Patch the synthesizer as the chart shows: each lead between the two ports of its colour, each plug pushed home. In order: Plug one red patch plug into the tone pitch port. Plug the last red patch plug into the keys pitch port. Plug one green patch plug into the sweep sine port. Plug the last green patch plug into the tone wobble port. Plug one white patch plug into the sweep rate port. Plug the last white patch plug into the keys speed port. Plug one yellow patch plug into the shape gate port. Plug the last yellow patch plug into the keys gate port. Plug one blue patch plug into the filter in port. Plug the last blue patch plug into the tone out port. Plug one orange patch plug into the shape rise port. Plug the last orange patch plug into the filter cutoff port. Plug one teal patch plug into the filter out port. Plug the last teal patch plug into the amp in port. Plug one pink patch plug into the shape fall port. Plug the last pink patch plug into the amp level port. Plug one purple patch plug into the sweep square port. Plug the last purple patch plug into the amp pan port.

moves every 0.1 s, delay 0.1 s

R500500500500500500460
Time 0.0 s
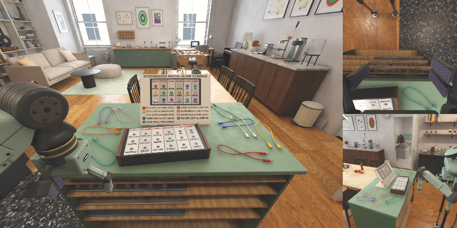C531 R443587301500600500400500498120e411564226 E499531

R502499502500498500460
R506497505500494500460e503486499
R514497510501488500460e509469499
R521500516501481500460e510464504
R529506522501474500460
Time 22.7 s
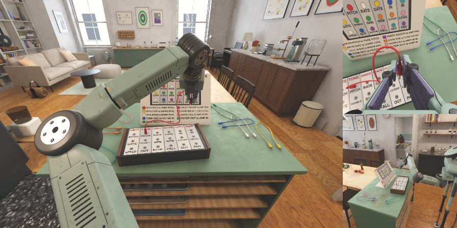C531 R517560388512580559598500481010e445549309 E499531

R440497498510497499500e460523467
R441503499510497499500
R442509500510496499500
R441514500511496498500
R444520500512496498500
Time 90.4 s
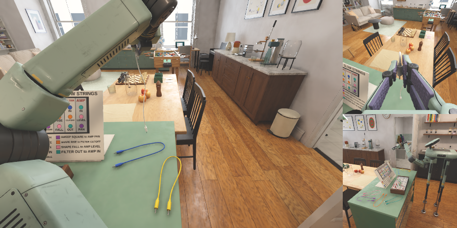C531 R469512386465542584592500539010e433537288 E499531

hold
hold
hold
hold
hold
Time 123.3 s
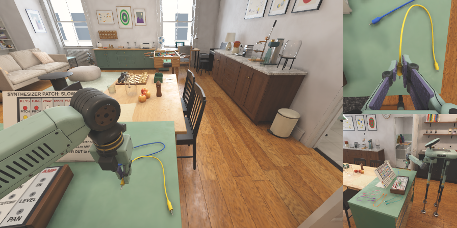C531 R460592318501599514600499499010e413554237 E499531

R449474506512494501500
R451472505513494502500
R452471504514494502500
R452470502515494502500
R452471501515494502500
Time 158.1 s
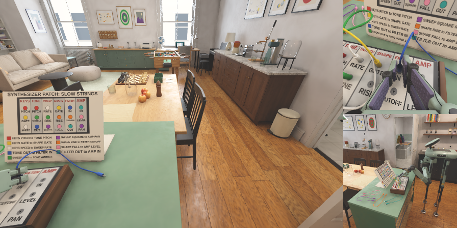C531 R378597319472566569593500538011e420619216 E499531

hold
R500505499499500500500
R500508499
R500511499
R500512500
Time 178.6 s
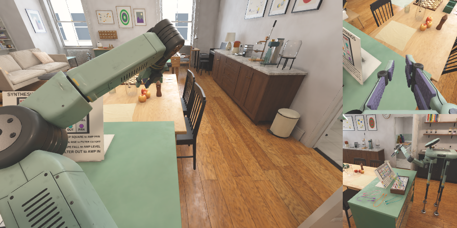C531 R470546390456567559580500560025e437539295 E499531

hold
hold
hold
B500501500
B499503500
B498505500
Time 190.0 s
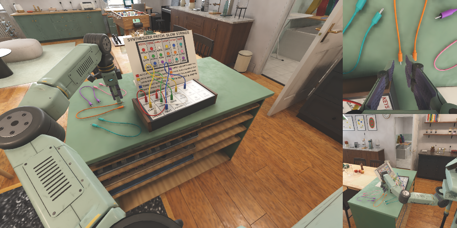C542 R434601388503600502461500592025e421560299 E474543

R494524498
R498515499500499500500
R500507500
hold
R500500500
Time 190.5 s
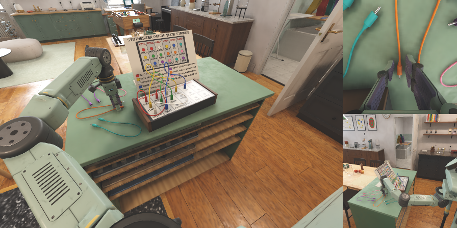C542 R431612387503600502457500590025e419565298 E474543

hold
R500500500500500500475
hold
hold
hold
hold
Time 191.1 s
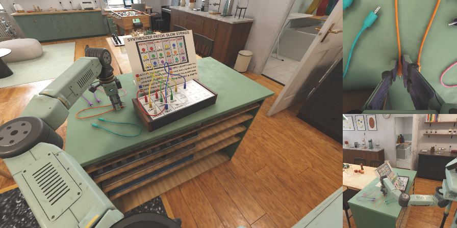C542 R431612387503600502457500590011e419565298 E474543

hold
hold
hold
R500498500
R501493499500501500500
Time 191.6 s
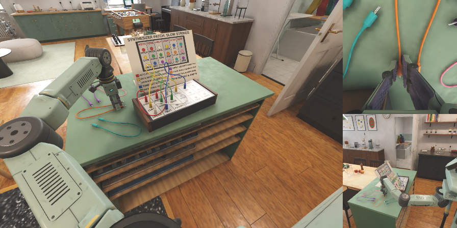C542 R431612387503600502457500590010e419565298 E474543

R501485497499504501500
R503474492499509504500
R506467487498515506500
R510462481498522509500e502470491
R512463477498527511500e501465485
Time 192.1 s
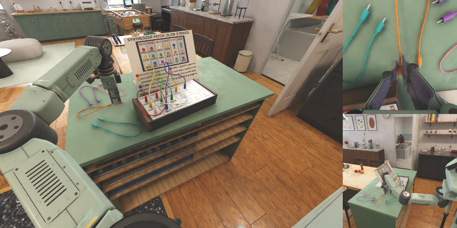C542 R433600383496600500473499596010e419559296 E474543

R515469473498531513500e499467480
R518474471499533514500
R523480470501533513500
R528483469503533513500e491491475
R535485467505533513500e490496476
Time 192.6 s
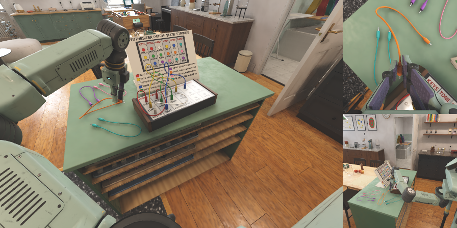C542 R443585368474596510531499595010e418543285 E474543

R540487468506531512500
R546490470507529511500
R552492472509529510500
R556494479510528509500
R559496487510526507500
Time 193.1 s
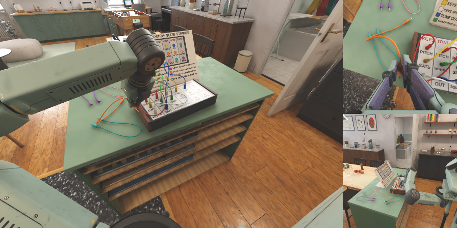C542 R467579352467585541577500563010e414540274 E474543

R560498498510523506500e511500526
R561499507511521505500e516502536
R560500518512519504500e521511547
R556500527512516503500e524512548
R547500536512513502500e524510540
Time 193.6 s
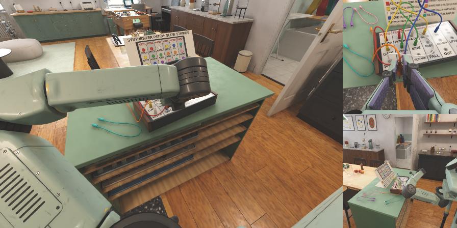C542 R498578354479571567596501529010e422539289 E474543

R538500545513510502500e522518538
R525502551512507502500e517521531
R515505557511504502500
R504509555510501501500
R497513550509499501500
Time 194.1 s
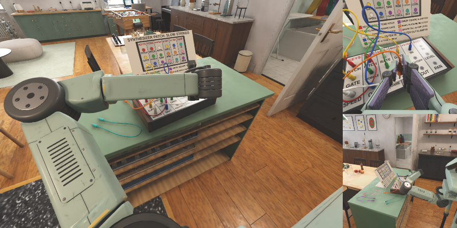C542 R513580380485555582599501517010e433547307 E474543

R494516540507499500500
R494517530505499500500
R496514518503499500500
R497510510
R498505504
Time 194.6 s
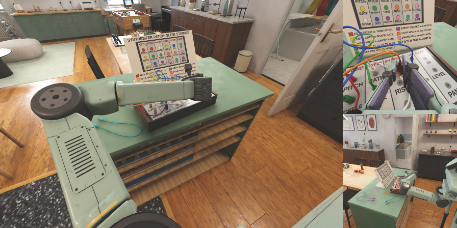C542 R511588396483547587598500519010e437553313 E474543

hold
hold
hold
hold
hold
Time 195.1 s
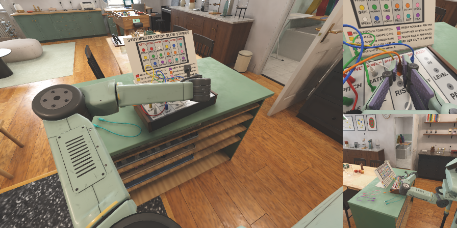C542 R511588397483547587598500519010e436554313 E474543

R501504497
R503508494
R502509495
R501507498
R501506499
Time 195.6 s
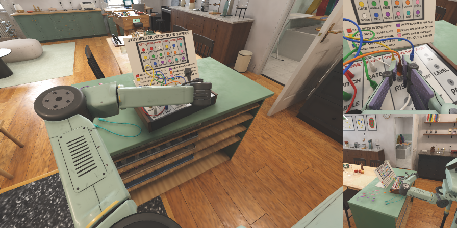C542 R511591395483547587598500519010e436555313 E474543

R501506499
R501505497
R501505495
R501504493
R502504491
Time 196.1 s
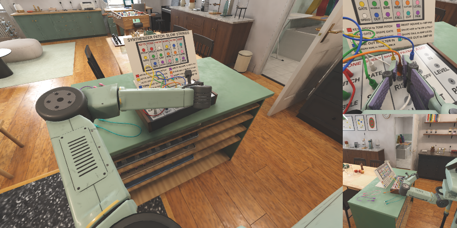C542 R511592395483545588598500519010e436556313 E474543

R502505491
R501505493
R501505496
R500504499497500500500
R500504500491500499500
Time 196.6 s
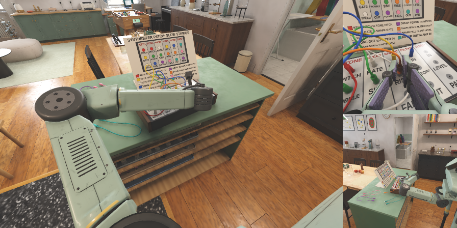C542 R512593393483545587598500519010e436556313 E474543

R499503501485500497500
R499503501482500496500
R500503500483500497500
R500503499488500498500
hold
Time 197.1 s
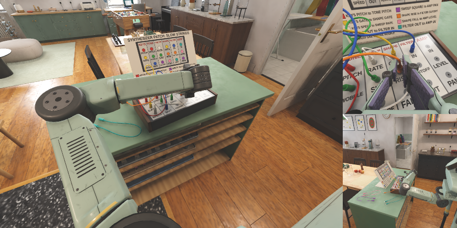C542 R512593394486566574598500519011e437555314 E474543

hold
R501506498
R501509497e501499500
R501511498
R500511499
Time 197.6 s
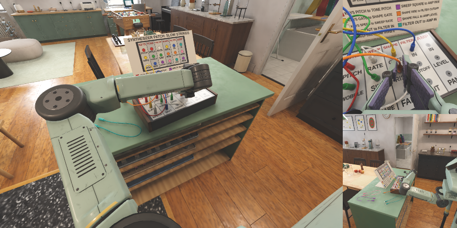C542 R512593393486567573598500519011e437555314 E474543

R500509499
R500509499
R500505499
R500501499
R501500499
hold
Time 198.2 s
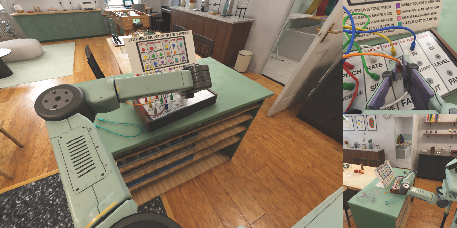C542 R512594393486567573598500519010e437554313 E474543

hold
R500500500500500500500
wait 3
R500500500500500500514
R500500500500500500513
hold
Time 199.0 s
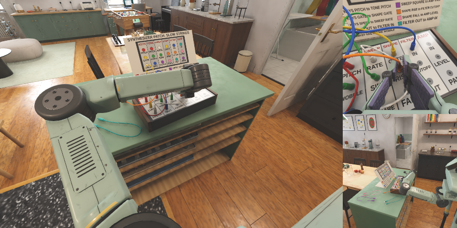C542 R512594393486568572598500519013e437554314 E474543

hold
hold
hold
R500499498
R501495495
R502488490498500500500
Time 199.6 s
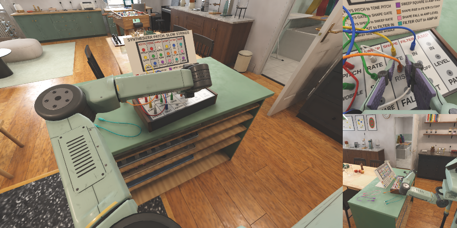C542 R512594393486568572598500519024e437554313 E474543

R504478485497500500500
R503469479495501499500
R502460472492504498500
R497458467488508499500
R491464464486514500500
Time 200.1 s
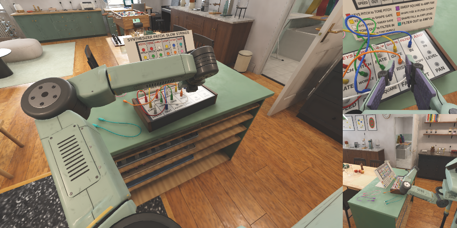C542 R513580383489573567599500516024e436548310 E474543

R484473461485521500500
R475485459485527500500e468520476
R467492459486531502500e467528475
R460498463487533503500
R453500469488533505500e471517466
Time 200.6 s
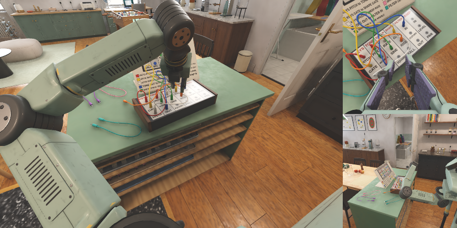C542 R503568362510587547597501476024e423552298 E474543

R447501477489532506500e476498459
R442500483490531506500e481489458
R441501492491530506500e489486467
R441502503493530507500e496483478
R443503514494531508500e503485495
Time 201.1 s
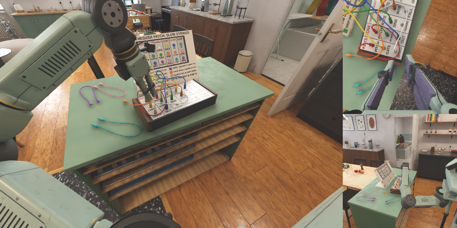C542 R475567351521596520568501427024e411553279 E474543

R447505523495532509500e509484507
R453508534497533509500e514489522
R460510542498533509500e518497534
R466514548499534509500e524494539
R472517551500534508500e528494539
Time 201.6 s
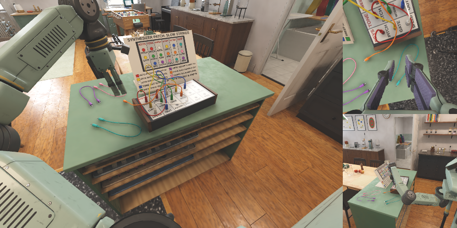C542 R448570365514599502515500401024e416547285 E474543

R477518551502535508500
R484523549503534508500
R489531546504533507500
R493535539504530506500
R496537531503525505500
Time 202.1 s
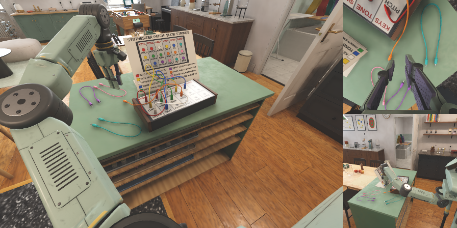C542 R438581390502600499454500411024e431549306 E474543

R498533523503517503500
R499526513502510502500
R499517506
R500509503501502501500
hold
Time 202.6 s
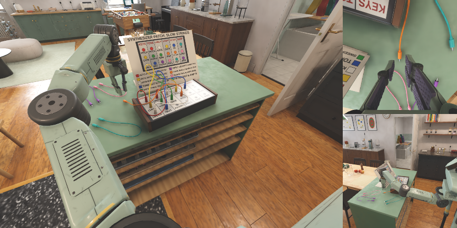C542 R436596400498600502431500428024e434556312 E474543

hold
hold
R503508497
R505517494
R506526493
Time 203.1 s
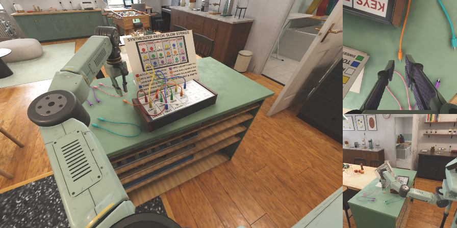C542 R437598400497600503430500428024e433557311 E474543

R506529493
R504524496
R501515499
R500506500
hold
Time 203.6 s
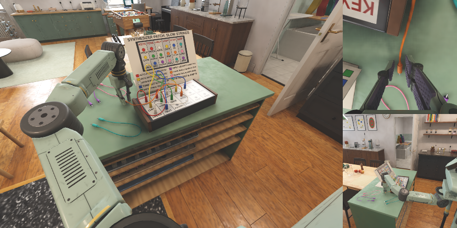C542 R439610398497600503430500428024e428563308 E474543

hold
hold
R500500500500500500476
hold
hold
hold
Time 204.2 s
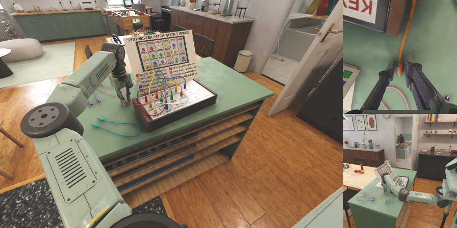C542 R439611398497600503430500428017e428563308 E474543

hold
hold
hold
hold
R500496499500499500500
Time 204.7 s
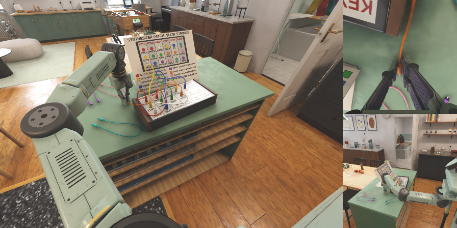C542 R439611398497600503430500428011e428563308 E474543

R500490498500498500500
R501479494500495500500
R502468488500490500500
R504460479500484499500
R507456470499477499500
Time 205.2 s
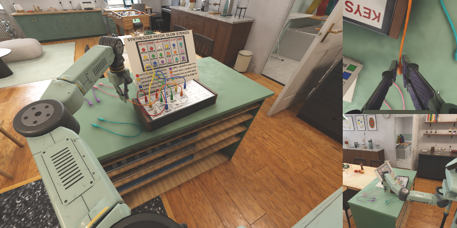C542 R439603395497600503436500423011e427559306 E474543

R510458462498471499500
R515462457498467498500
R522468455499467497500
R529472454499469496500
R536476456499471494500
